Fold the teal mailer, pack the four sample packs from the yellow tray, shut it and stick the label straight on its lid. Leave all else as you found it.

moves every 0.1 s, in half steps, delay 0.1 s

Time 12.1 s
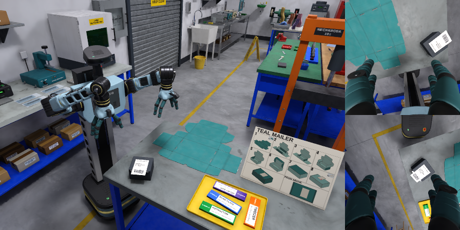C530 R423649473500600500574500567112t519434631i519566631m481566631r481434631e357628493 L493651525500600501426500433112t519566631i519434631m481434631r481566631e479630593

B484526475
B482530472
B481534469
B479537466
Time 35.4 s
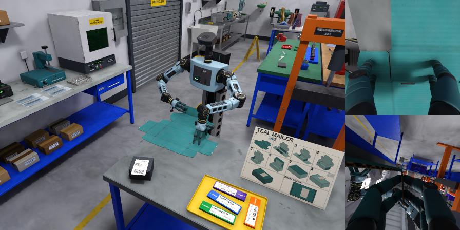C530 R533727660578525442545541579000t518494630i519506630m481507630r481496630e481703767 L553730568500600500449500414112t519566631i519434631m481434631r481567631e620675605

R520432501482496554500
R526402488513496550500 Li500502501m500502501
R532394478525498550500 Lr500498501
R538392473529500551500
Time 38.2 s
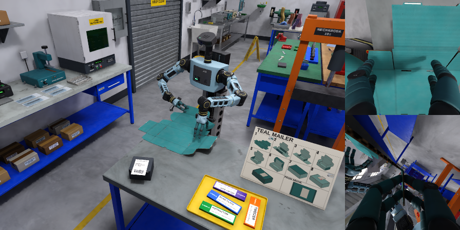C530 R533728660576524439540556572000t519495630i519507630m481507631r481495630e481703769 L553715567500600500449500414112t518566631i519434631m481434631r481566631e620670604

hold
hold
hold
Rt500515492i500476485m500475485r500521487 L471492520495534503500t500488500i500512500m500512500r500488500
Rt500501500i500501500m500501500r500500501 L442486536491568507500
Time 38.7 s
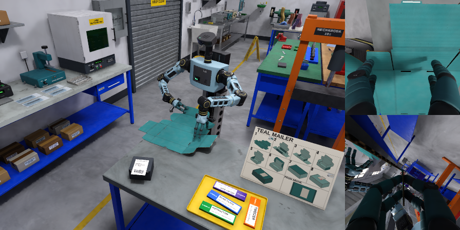C530 R533729661576523439541557571000t519495630i519507630m481507631r481495630e482704770 L553715567500600500449500414112t518566631i519435631m481434631r481566631e620670604

Rt500498500i500502500m500502500r500498500 L418484548487596508500t500489500i500511500m500511500r500489500
R495498507t500496500i500504500m500504500r500496500 L409484551486604510500t500498500i500504501m500504501r500495501
R468484528t500489500i500510500m500509499r500488499 L410486549486608510500t500485501i500523501m500523501r500477501
R438464551t500474500i500524500m500523499r500476500 L412486547486608510500t500497500i500505500m500505500r500494500
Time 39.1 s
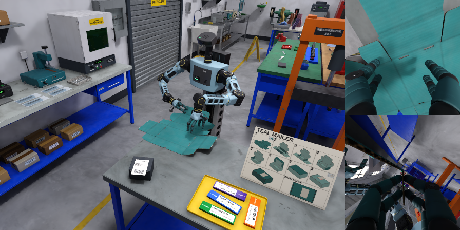C530 R533729661576523439541557571002t519492630i519510631m481511631r481493631e482704770 L542713573495600496417493445091t518554632i519446632m481446632r481554631e615670604

R421430567t500466500i500532500m500532499r500467500 L412486547486608512500t500484500i500525499m500525499r500475499
R417404566504502503500t500463500i500537500m500537500r500462500 L412484549486606512500t500505498i500492498m500492498r500508498
R415394544521510511500t500464500i500536500m500536500r500462500 L414482550486606512500t500505499
R411402517543520523500t500476500i500526500m500526500r500472500 L416480550486606512500r500514499
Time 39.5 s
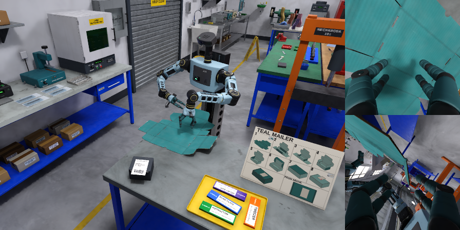C530 R520717671574525438541556572077t519452631i519545632m481546632r481456632e478692782 L524711582485599494402486512069t518545632i519460632m481460632r481540632e605670605

R413430485564530534500i500515499 L414482550486608512500
R420458464577540542500r500493499 L418484546486602512500
R423478448584546547500 L440490534491574509500
R424486440586548549500
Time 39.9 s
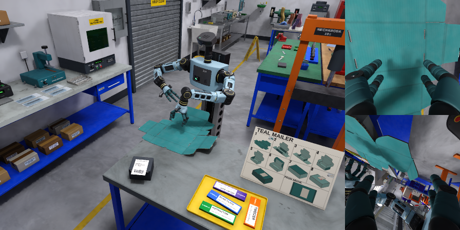C530 R506708669557559443545536582112t518434631i519565631m481566631r481435631e470679774 L510708590477597499427483566084t518550631i519450631m481450631r481550631e596669607

R424486438587550551500
R427486436587548553500
R428488439587548553500
R434488444583544551500
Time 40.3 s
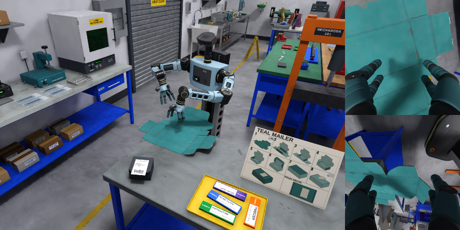C530 R492707659523593470560510579112t518434631i519565631m481566631r481434631e467670745 L507707591475597500435483574084t518550631i519450631m481450631r481550631e595669607

R453490463561532539500
hold
hold
hold
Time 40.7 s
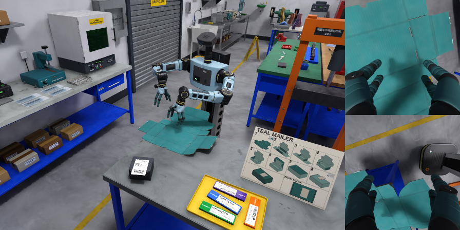C530 R484706653502600500572499569112t518434631i519565631m481566631r481434631e472663729 L507708591475597500435483574084t518550631i519450631m481450631r481550631e596669607

hold
hold
R502500500500500500500
hold
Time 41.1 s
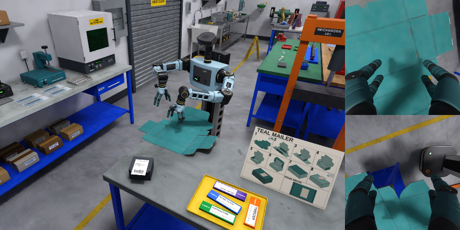C530 R484706653500600500572500569112t518434631i519565631m481566631r481434631e472663728 L507707591475597500435483574084t518550631i519450631m481450631r481550631e596669607

hold
hold
B503501502
L502500500 B510504510
B521509521
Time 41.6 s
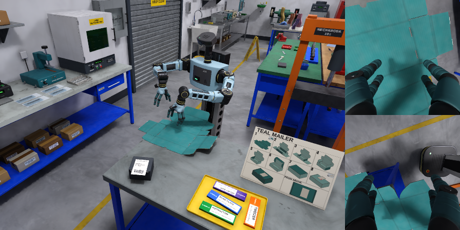C530 R484706652500600500572500569112t518434631i519565631m481566631r481434631e471663725 L508707590475597500434483573084t518550631i519450631m481450631r481550631e596669605

B531514531
B540518539
B545520545
B547521547
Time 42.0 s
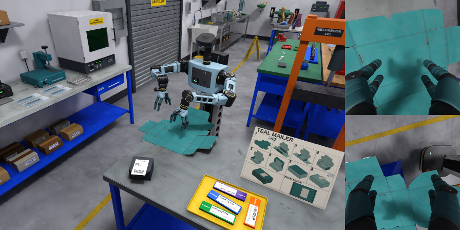C530 R485706632501600500566499575112t518434631i519565631m481566631r481434631e468663705 L514708572475597498428483568084t518550631i519450631m481450631r481550631e600669595

L503496505 B546521546
B542519542
R501498504 B536516536
B527512527
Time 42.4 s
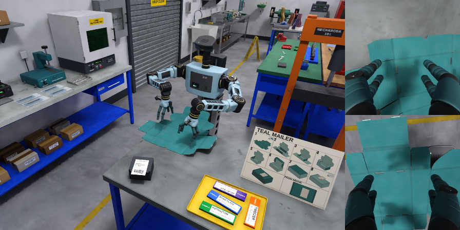C530 R493706595500600501554499584112t518434631i519565631m481566631r481434631e464662662 L530708540476597494419483556084t518550631i519450631m481450631r481550631e613669575

B517507517
L499494508498500500500
hold
hold
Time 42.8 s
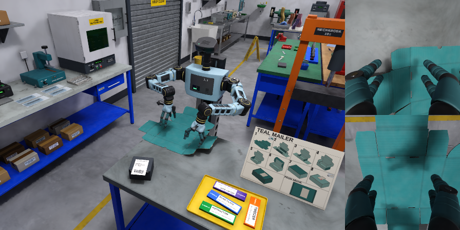C530 R496706584500600501550499586112t518434631i519565631m481566631r481434631e463662654 L536708531476597493417483553084t518550631i519450631m481450631r481550631e616669571

hold
hold
hold
hold
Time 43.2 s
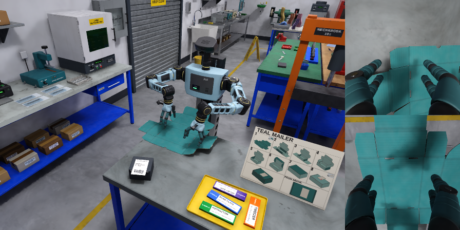C530 R495706585501600501551499586112t518434631i519565631m481566631r481434631e464663655 L535708532476597493417483553084t518550631i519450631m481450631r481550631e616669572

hold
R502544500 L501516496498500502500
R503588496 L498534488495500503500
R505620495 L499550482493498503500
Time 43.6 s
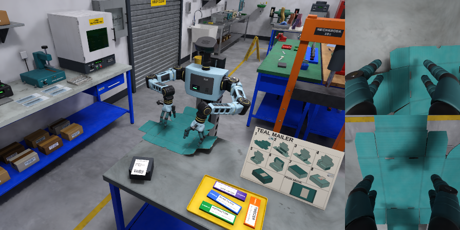C530 R496710585500600500551499586112t518434631i519565631m481566631r481434631e464665654 L535709532476597492417483553084t518550631i519450631m481450631r481550631e616670572

R505620495 L496554483491498505500
R504602499 L497564491
R504578501 L498572500
R502546502 L497564504
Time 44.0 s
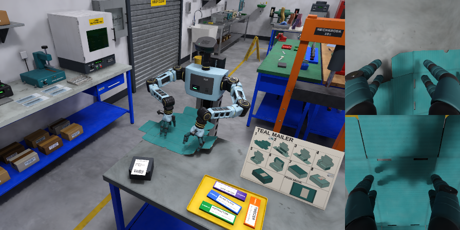C530 R496729584501600501551499586112t518434631i519565631m481566631r481434631e465673654 L534718529474596489417484553084t518550631i519450631m481450631r481550631e616674572

R502524502 L497548506
L491528509
L480514511
L471504516
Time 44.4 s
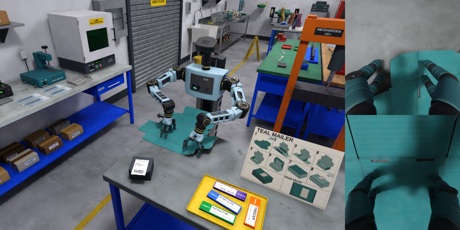C530 R496732584500600500551500586112t519434631i519566631m481567631r481433631e465674654 L534726530474596488417484553084t518550631i519450631m481450631r481550631e615677573

Rm500499500 L465496521
L462480523
L458466524
L451450527502502502500
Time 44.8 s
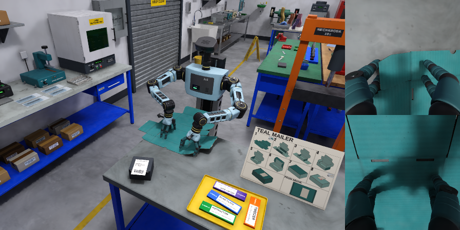C530 R496732584500600500551500586112t519434631i519566631m481567631r481433631e465674654 L528725533474596488417484553086t518550631i519449631m481449631r481550631e611676573

L442442534505504507500
Rr500501501 L433446541508504513500i500503501
L426458548511506520500
Rt500501501m500498501 L424484551513506524500
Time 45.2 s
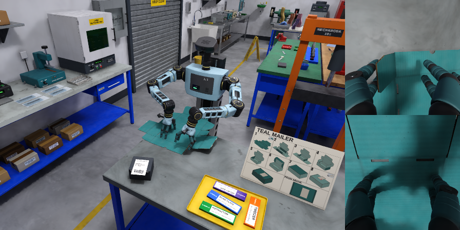C530 R496732584500600500551500586112t519434631i519566631m481567631r481433631e466674654 L518717538469595491419479554086t518550631i519448631m481449631r481550631e605673573

Rr500502501 L428510550515508524500
L439538541511506518500
L453552531i500500499m500503501
L469544520
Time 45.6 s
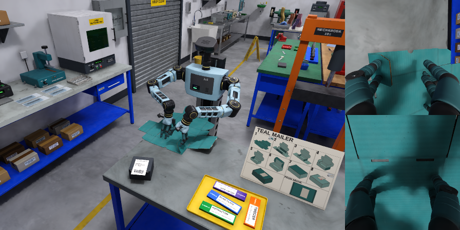C530 R496732584500600500551500586112t519434631i519566631m481566631r481434631e465674654 L508717545459591499423466555084t518550631i519450631m481447631r481550631e601676575

L484520510i500499500
Rt500502500 L496474501498498500500m500503500
L505432495495496495500
Rr500502500 L525398483490494486500m500503500
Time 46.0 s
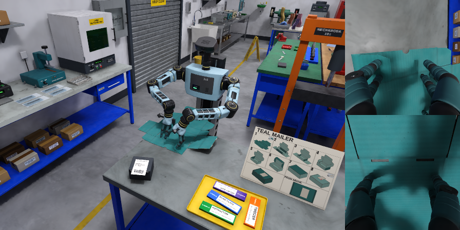C530 R496732584500600500551500586112t519434631i519566631m481567631r481434631e465674654 L504720547458591499424465555085t518550631i519449631m481449631r481550631e598676576

Ri500500501 L550388479487494478500
R500508502500500500500m500497501 L580418506493496477500m500499500
L605456542503498480500
L621486573509498483500
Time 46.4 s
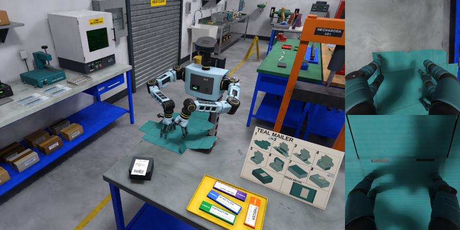C530 R496732584501600500551500586112t519434631i519567631m481567631r481434631e465674654 L510705545466594493420475554085t518550631i519449631m481451631r481550631e601669574

R501510504t500501500i500499500 L629498586512500486500
Ri500498500 L628502588515500484500
L629506586515500484500
Rt500501501m500497502 L627506586515500484500
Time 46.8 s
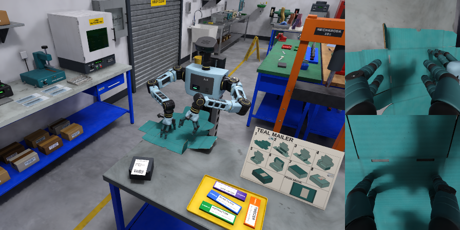C530 R496732584500600500551500586112t519434630i519566631m481567631r481434631e465674654 L533704559474597498417479552085t518550631i519449631m481450631r481550631e623670572

Rr500502501 L627506586515500484500
L628504588517500484500
Rm500496501 L623504585515500484500
Rr500502502 L590504562512500488500
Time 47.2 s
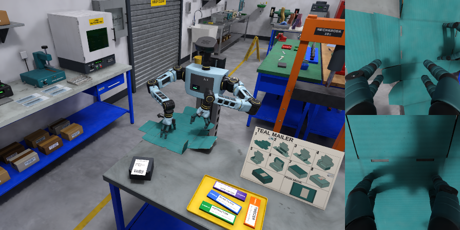C530 R496732584501600500551500586112t519434631i519566631m481566631r481434631e465674654 L554705574481598505416481551085t518550631i519449631m481450631r481550631e641670576

hold
L518502513
Rr500503501
Rt500502501
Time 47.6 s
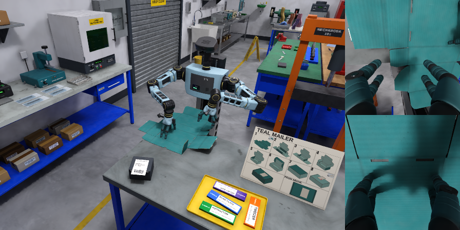C530 R496732584500600500551500586112t519433631i519566631m481566631r481433631e465674654 L562705580485598508415483550085t518550631i519449631m481450631r481550631e645670578

Rr500503501
Ri500499501 L502512502
Rr500503501 L506534503
L508558503
